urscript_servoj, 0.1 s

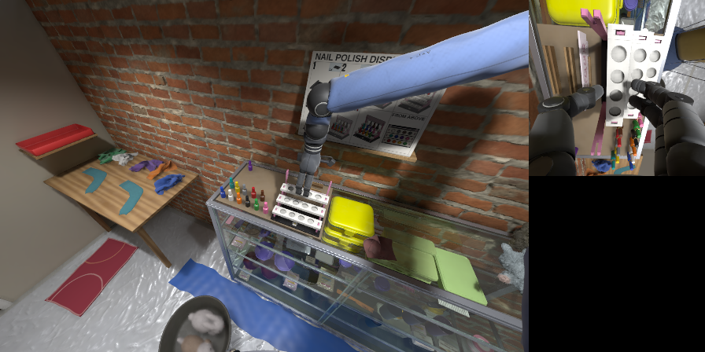R joints 121 34 -125 117 -64 17 13, 678 -177 1252, -2 0 -100, -91 42 2, 44, tips 0 -34 177, 15 32 178, -15 33 178. Torso joints 943. Base. Head 0 40. Camera 143 -7 1768, 76 0 -65, 0 -100 0
servoj([2.1169, 0.5945, -2.1860, 2.0447, -1.1246, 0.2882, 0.2289])
rq_move(181)
set_thumb([0.000, -0.034, 0.177])
set_index([0.015, 0.032, 0.178])
set_middle([-0.015, 0.033, 0.178])
set_torso([0.943])
set_base([0.000, 0.000, 0.0000])
set_head([-0.0005, 0.7013])

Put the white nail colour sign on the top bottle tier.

servoj([2.1079, 0.5938, -2.1935, 2.0023, -1.1273, 0.2951, 0.1887])
set_thumb([0.000, -0.035, 0.177])
set_index([0.015, 0.033, 0.178])
set_head([0.0016, 0.7007])
